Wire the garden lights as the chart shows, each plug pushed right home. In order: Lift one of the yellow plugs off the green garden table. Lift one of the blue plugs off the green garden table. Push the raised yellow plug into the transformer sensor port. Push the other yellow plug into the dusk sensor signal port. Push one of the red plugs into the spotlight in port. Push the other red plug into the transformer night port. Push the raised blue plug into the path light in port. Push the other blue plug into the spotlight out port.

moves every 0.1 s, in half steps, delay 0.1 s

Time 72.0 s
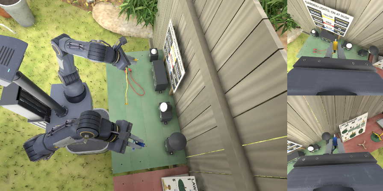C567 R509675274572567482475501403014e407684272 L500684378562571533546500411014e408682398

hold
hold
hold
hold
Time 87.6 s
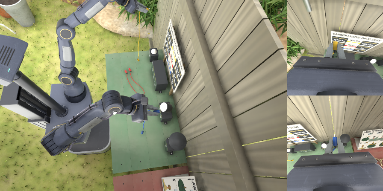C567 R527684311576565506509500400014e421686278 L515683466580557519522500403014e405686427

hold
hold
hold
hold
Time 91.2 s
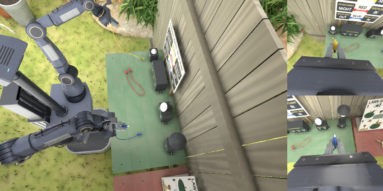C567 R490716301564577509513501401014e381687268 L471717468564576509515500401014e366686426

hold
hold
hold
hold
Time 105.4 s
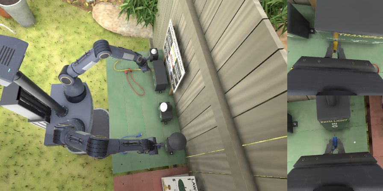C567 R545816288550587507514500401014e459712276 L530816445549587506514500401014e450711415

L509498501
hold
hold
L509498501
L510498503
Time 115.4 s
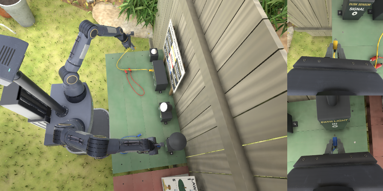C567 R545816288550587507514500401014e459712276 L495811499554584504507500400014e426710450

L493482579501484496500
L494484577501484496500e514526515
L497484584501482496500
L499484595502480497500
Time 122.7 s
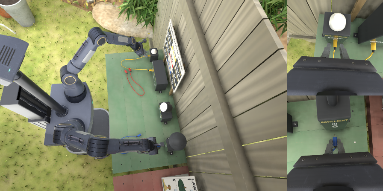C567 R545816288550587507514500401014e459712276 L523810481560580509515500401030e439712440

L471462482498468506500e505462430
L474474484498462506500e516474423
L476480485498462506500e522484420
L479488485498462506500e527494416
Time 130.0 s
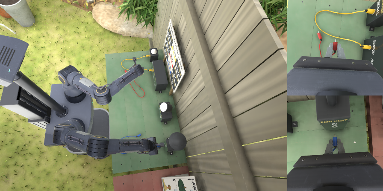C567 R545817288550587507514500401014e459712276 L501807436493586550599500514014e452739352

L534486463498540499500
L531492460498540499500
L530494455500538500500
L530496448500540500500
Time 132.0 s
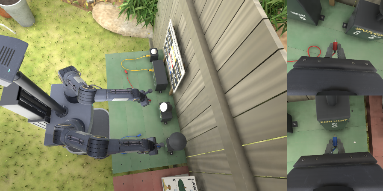C567 R545816288550587507514500401014e459712276 L529812371548586515529501404014e435720346

L530516443498518499500
L527508465498510499500
L519502484
L509500494
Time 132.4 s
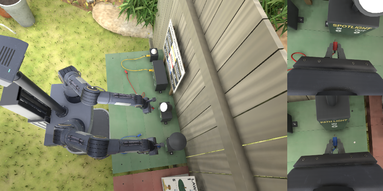C567 R545817288550587507514500401014e459712276 L535816358549587507514500401014e439724346

hold
hold
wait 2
L505500503
L512500504
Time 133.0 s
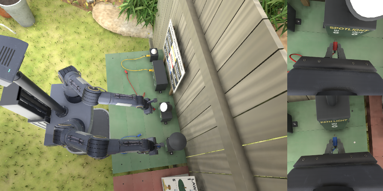C567 R545816288550587507514500401014e459712276 L536816357549587507514500401014e440725346

L514500505
L514498505
L512498504
L509500504
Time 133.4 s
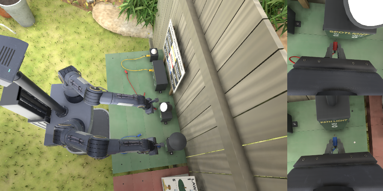C567 R545816288550587507514500401014e459712276 L540816358549587507514500401014e442727347

hold
hold
hold
L499496502
L502496501
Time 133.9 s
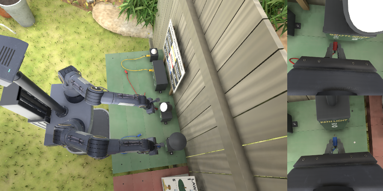C567 R545816288550587507514500401014e459712276 L541816358549587507514500401014e443728347

L503496502
L503496502
L506496502
L509498501
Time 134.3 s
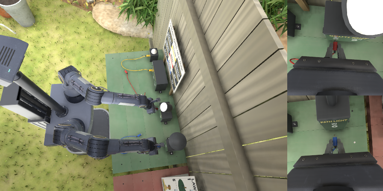C567 R545816288550587507514500401014e459712276 L542816358549587507514500401014e444728347

L512496504
L513496502
L515498503
L515498503
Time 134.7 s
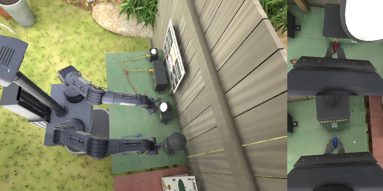C567 R545816288550586507514500401014e459712276 L543816358548587507514500401014e445730348

L515498503
L512498501
L509498501
L504498501
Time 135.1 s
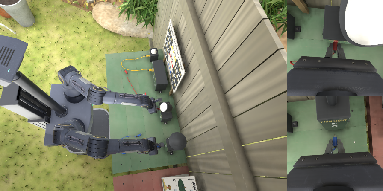C567 R545816288550587507514500401014e459712276 L544816359548587507514500401014e446731349

L500498500
L496498499e494504491
L491498499e493502490
L490496497e495500494
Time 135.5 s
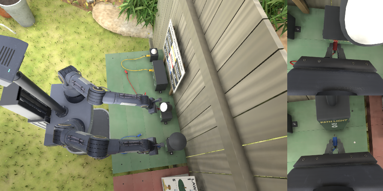C567 R546817288550587507514500401014e459712276 L544816359549587507514500401014e445730348

Le498498499
L490496497
hold
hold
L490496497500500503516
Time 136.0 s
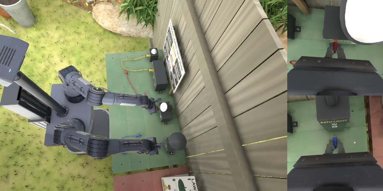C567 R546816288550587507514500401014e459712276 L544816359550586507514500401014e444730347

hold
hold
hold
L499500502
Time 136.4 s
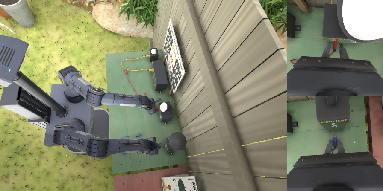C567 R545816288550586507514500401014e459712276 L543816358549587508514501401030e444730346

hold
hold
hold
L494482501
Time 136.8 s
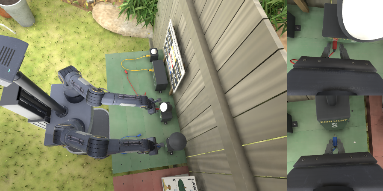C567 R545817288550587507514500401014e459712276 L543816358549587508514501401030e444730347

L489466502
L478446504498498499500
L469436510498494499500
L459434527500482500500
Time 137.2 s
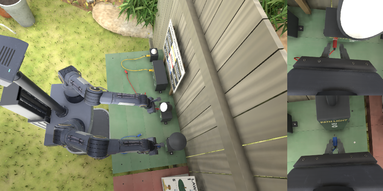C567 R545817288550587507514500401014e459712276 L541810358549587507515500401030e441726347

L453440545502472501500
L454448558500466500500
L457458568500462500500
L459474572502460501500
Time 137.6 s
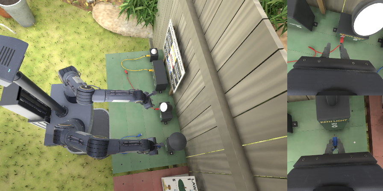C567 R545816288550587507514500401014e459712276 L533797366547587515531500405030e432718344

L457484570502462501500e486510482
L455488571500462500500
L454488568500462500500
L458488566500462500500
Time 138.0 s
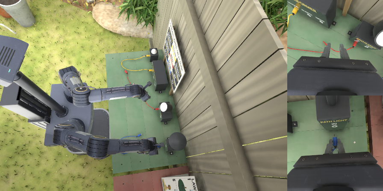C567 R545817288550587507514500401014e459712276 L524794380541587528556500417030e428718341

L458490563502462501500
L457490565502462501500
L457492565500462500500
L460496563500462500500e513520495
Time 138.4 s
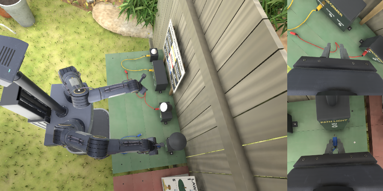C567 R545816288550587507514500401014e459712276 L516792392533587537574501433030e428719340

L463498562500462500500
L464500561502464501500
L463498562502464501500
L462496561500462500500
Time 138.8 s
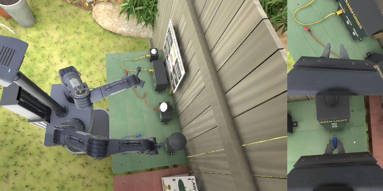C567 R545816288550587507514500401014e459712276 L508791406520587545591501459030e431722340

L460498557501462498500
L459500554501462498500
L459504552500462500500e529524508
L459512552500462500500
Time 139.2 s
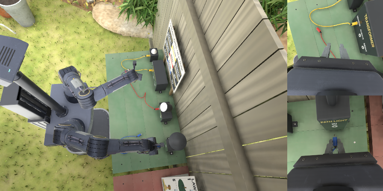C567 R545816288550587507514500401014e459712276 L500791418507587549599500485030e435725341

L457520550502462501500
L459522547502464501500
L458522549500462500500
L462528547500462500500
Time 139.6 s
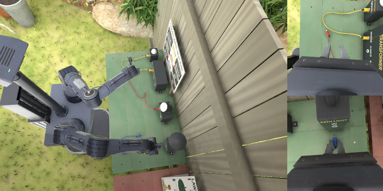C567 R545816288550587507514500401014e459712276 L491794428493586550599501512030e441730344

L462532547500462500500
L464540548500462500500
L466542545500464500500
L471550541500470500500e542540534
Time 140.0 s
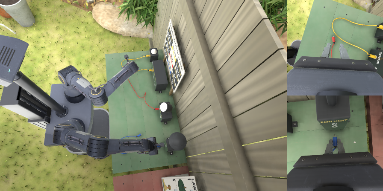C567 R545816288550587507514500401014e459712276 L484801437480586546592501539030e449735350

L477550533500476500500
L484540523500484500500
L488524514
L494510505500498500500
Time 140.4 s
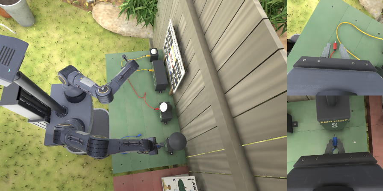C567 R545816288550587507514500401014e459712276 L479811444471586542583501555030e455741355

hold
hold
hold
L498504499500498497500
L501512498500498497497
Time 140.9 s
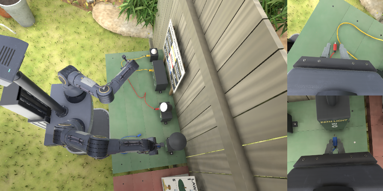C567 R545816288550587507514500401014e459712276 L479812445471586542583501556030e456742356

L501522498500498497500
L503528500
L503534500
L502536501
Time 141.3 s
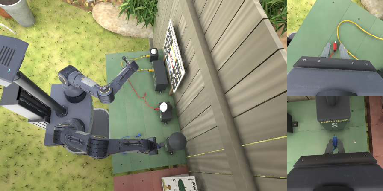C567 R545816288550587507514500401014e459712276 L479816444471587541582500557029e457744356

L499534502
L500528500
L501518498e502520497
L500510500e503514500
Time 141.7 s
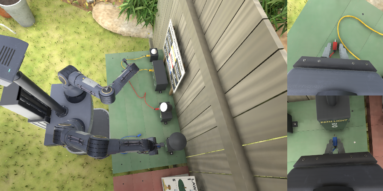C567 R545816288550587507514500401014e459712276 L480823444471587541582500557027e458748357

hold
hold
hold
L497498500501498498473
hold
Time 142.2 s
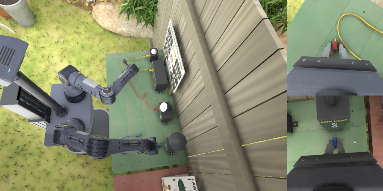C567 R545816288550587507514500401014e459712276 L480825444472587541582500557027e458749357

L500500500500500500500
L500500500
hold
hold
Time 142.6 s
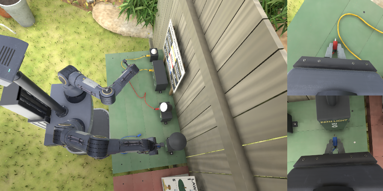C567 R545816288550587507514500401014e459712276 L480825444472587541582499558015e458749356

hold
hold
L500484497500502500500
L503466492500508500500
L510454483500516500500
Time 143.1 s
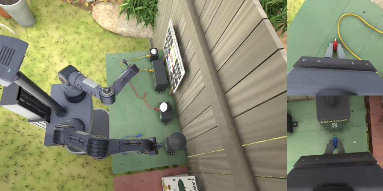C567 R545816288550587507514500401014e459712276 L480824444472587541582500557013e458749356

L516452474500522500500
L519458469500530500500
L521468471500536500500e470478469
L521474473499540502500
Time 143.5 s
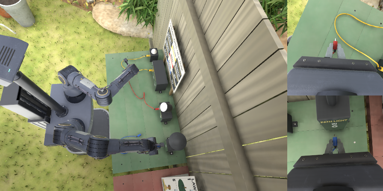C567 R545816288550587507514500401014e459712276 L483815439478587545590499544013e453742351

L519476477500540500500
L518480478500538500500
L518484478500538500500
L519486479500538500500
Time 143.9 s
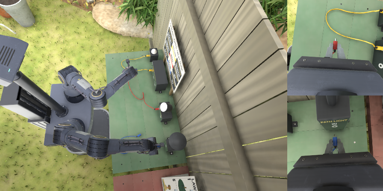C567 R545816288550587507514500401014e459712276 L487810434490587549598500520013e446736346

L519488477500538500500
L519488477500540500500e476470493
L521488478500540500500e478470497
L523492477498538499500
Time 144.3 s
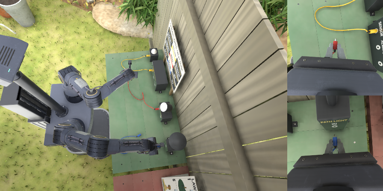C567 R545816288550587507514500401014e459712276 L492807429505586550599500489013e441729344

L525494476498538499500
L523498477500538500500
L522500479501538498500
L523502477500540500500
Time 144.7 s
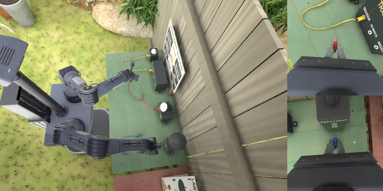C567 R545816288550587507514500401014e459712276 L498806424519587546592500462013e437722346

L525502476498538499500
L528504478498538499500
L529506479500538500500
L530506482500540500500
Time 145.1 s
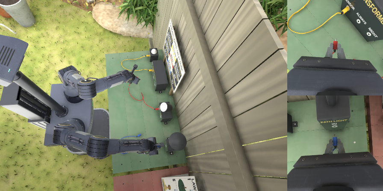C567 R545816288550587507514500401014e459712276 L503807419531587539578500438013e436713352

L529504484500540500500
L529504484498540499500
L528506481498538499500
L530508482498538499500
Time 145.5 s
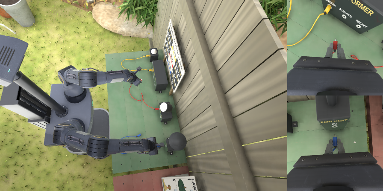C567 R545816288550587507514500401014e459712276 L510809415541587529557500418013e437705365

L533510482500540500500
L538514485500540500500
L542518486500538500500
L549518490498532499500
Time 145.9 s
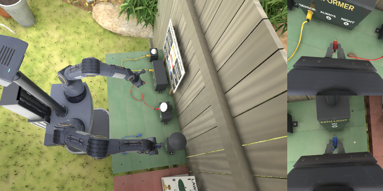C567 R545816288550587507514500401014e459712276 L516811411547587518536500407013e441702380

L552518493498524499500
L541512497500514500500e527526514
L526504499500506500500e518520496
L510498500
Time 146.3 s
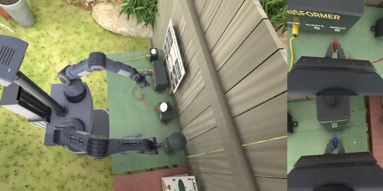C567 R545816288550587507514500401014e459712276 L526815409549587508516500401013e448706390

hold
hold
hold
L503498502
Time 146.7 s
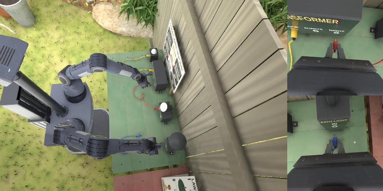C567 R545816288550587507514500401014e459712276 L529815409549587507514500401013e448707389

L508498503
L510500503
L510500503
L510498503
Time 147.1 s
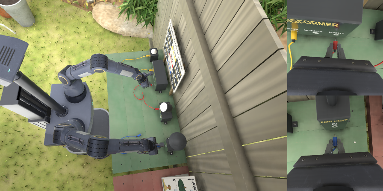C567 R545816288550587507514500401014e459712276 L531815410549587507514500401013e449708389

L510496503
hold
hold
hold
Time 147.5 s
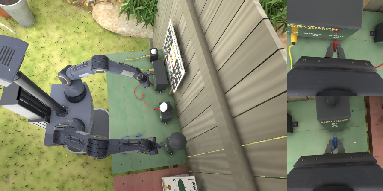C567 R545816288550587507514500401014e459712276 L533815410549587507514500401013e450709388

L503500500
L506502499
L507502500
L506498502
L507498500
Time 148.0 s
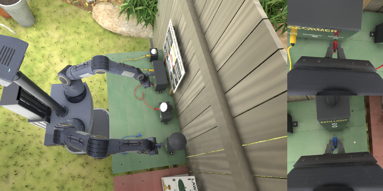C567 R545816288550587507514500401014e459712276 L534816410549587507514500401013e451710388

L507498500
L510498500
L513498502
L513496502
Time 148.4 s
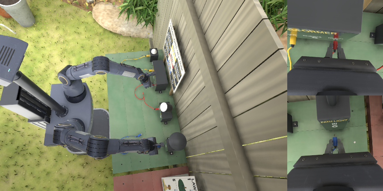C567 R545816288550586507514500401014e459712276 L535816410549587507515500401013e452711387

L515496503
L517496504
L515496503
hold
